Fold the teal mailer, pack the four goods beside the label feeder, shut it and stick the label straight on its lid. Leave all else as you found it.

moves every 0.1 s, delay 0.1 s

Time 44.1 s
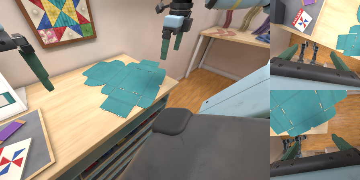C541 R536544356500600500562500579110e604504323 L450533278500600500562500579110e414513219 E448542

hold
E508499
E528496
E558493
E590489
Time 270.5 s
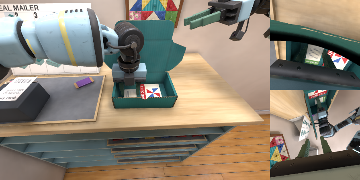C545 R540522344405532495504495400036e619534281 L496582325500600500600500504050e427520291 E497546

hold
hold
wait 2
L500498500
L500492499
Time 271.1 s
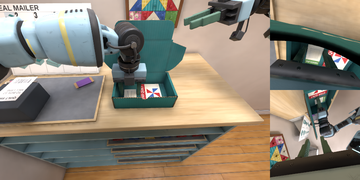C545 R540522344405532495504495400036e619534281 L496581325500600500600500504055e427520291 E497546

L501486499
L501483499
L500482499
L499478498
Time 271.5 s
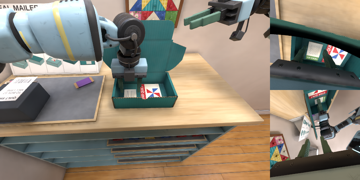C545 R540522344405532495504495400036e619534281 L496576325500600500600500504055e427518290 E497546

L499475497
L499473496
L499477497
L499487498
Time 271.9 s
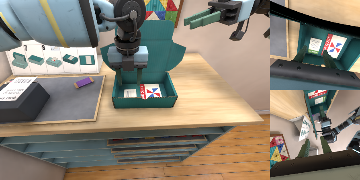C545 R540522344405532495504495400036e619534281 L495565323500600500600500504055e427513289 E497546

hold
hold
L487497499500499500515
L474494498500498500500e476494493
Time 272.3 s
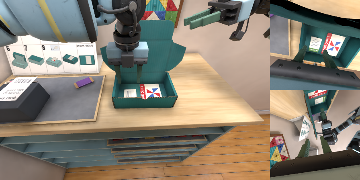C545 R540522344405532495504495400036e619534281 L495563323500600500600500504055e427512288 E497546

L467492497500497499500
L467491496500497500500
L468491497500497500500
L467491498500496500515
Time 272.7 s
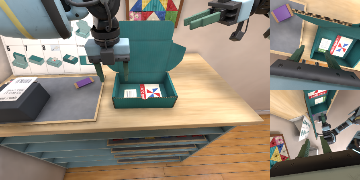C545 R540523344405532495504495400036e619534281 L481559322500600500600500509070e415510285 E497546

L461494501499495500500
L456497505499495500500e470501486
L453500507500494500500
L453499507500494501500
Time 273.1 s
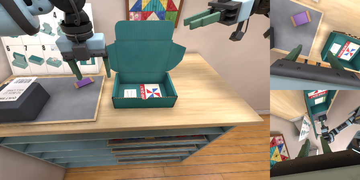C545 R540523344405532495504495400036e619534281 L464557323501600500599499516085e402510279 E497546

L453499507500494501500
L454498508500494500505
L455498510500494500500e480503486
L458497513500495500500
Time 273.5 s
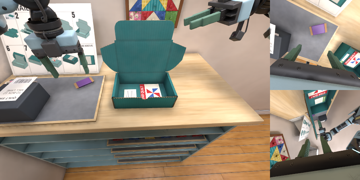C545 R540523344405532495504495400036e619534281 L443556326501600500597499525090e390513272 E497546

L460496515500495501500
L461496517500495501500
L461497517500496500500
L461498516500496500500
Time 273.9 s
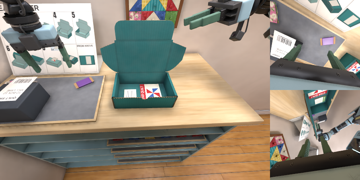C545 R540523344405532495504495400036e619534281 L426555332500600500595500532090e385514269 E497546

L460499515500495500500e496501497
L460500513500495501505
L461501507
L462503500
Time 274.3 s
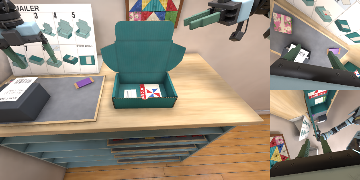C545 R540523344405532495504495400036e619534281 L409555338500600500593500538095e383516268 E497546

L463503497500500500497
L464503497
L464503496501499500500
L464503495
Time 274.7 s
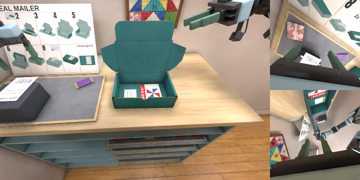C545 R540523344405532495504495400036e619534281 L393556337500600500592500538092e379518264 E497546

L464503495e492501491
L467503495
L480501497
L493500499
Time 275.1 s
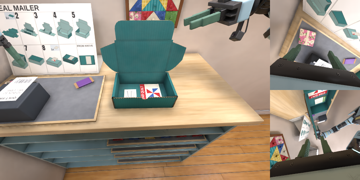C545 R540523344405532495504495400036e619534281 L378557335501600500592499539092e375519260 E497546

hold
hold
L500500500
L499501500500500500503
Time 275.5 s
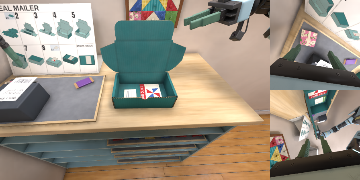C545 R540523344405532495504495400036e619534281 L378557335500600500592500539092e375519259 E497546

L496505500
L493509500499500500496
L491510499
L491510500500501501500
